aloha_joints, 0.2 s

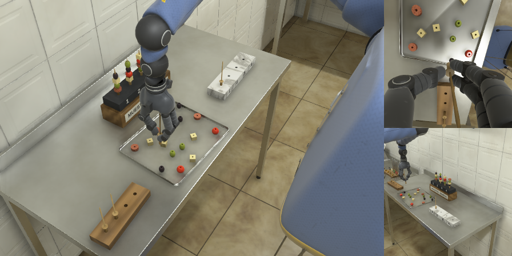R joints 102 19 -115 114 -66 2 -4, 638 1 168, 0 0 -100, -99 -11 0, 6, tips 0 -16 176, 15 12 178, -15 13 178. Torso joints 856. Base. Camera 46 667 1070, 41 -58 -71, -82 -58 0
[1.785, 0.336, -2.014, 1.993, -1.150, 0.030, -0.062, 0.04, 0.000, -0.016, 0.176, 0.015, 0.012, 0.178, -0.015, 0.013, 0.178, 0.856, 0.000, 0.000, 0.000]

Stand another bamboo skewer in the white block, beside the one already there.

[1.821, 0.432, -2.031, 2.030, -1.161, 0.051, -0.122, 0.00, 0.000, -0.013, 0.175, 0.015, 0.010, 0.177, -0.015, 0.011, 0.177, 0.855, 0.000, 0.000, 0.000]
